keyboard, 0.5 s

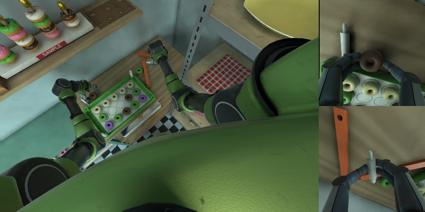R -46 792 627, -15 99 3, -2 3 -100, 10, tips 0 -14 144, 12 12 146, -12 14 146. L -468 816 365, 0 100 0, 55 0 84, 46, tips 0 31 145, 12 -32 146, -12 -32 146. Base. Camera 848, 0 94 33, 100 0 0

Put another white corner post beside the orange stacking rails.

R> f22 w2 j1 x10 thumb 0 -1 1 middle 0 -2 -2 L> d1 f9 x15
